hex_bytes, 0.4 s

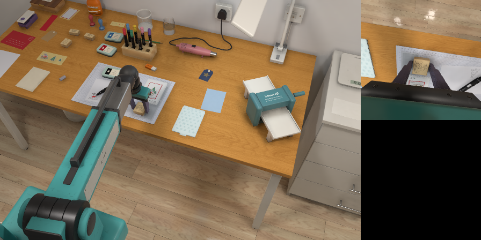R -206 1271 1041, 5 99 15, -94 0 34, 58. Camera 2036, -1 80 61, 100 2 0

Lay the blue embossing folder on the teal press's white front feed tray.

7FC8007AE80080080065E
